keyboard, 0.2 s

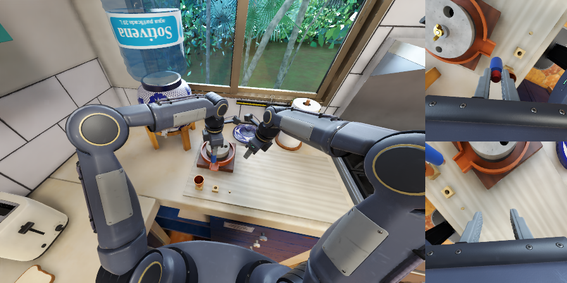R 163 493 426, -19 97 18, 68 0 73, 45. L 6 480 427, 0 100 0, 20 0 -98, 17. Base. Camera 695, 0 71 71, 100 0 0

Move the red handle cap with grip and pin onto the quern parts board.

L> d5 f5 s18 e6 x17
